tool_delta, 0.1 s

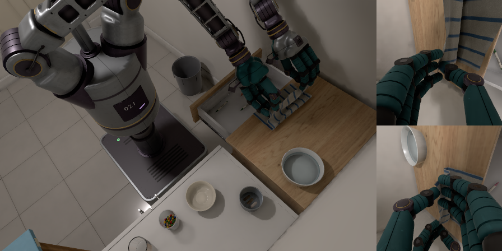R 211 976 622, 50 69 -52, -44 72 53, 0, tips 0 -11 230, 37 9 233, 0 16 235, -37 9 233. L 370 975 739, 48 69 -54, -45 72 52, 0, tips 0 12 233, 37 -3 232, 0 -15 236, -37 -1 233. Camera 1220, -13 86 49, 99 15 0

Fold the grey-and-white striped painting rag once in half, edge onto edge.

R500503498500500500500t500504498i500500500m500494498r500500500 L500503498500500500500t500490496i500499501m500511496r500500500
